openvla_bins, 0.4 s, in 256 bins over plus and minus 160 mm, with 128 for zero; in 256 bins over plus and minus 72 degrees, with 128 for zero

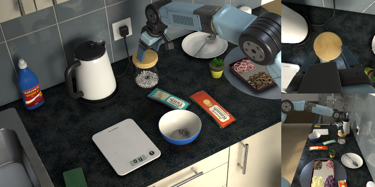R 28 -158 1800, -18 56 81, 67 -53 52, 78. Camera 1245, -8 -74 -67

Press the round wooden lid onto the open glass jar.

116 128 144 128 128 128 163
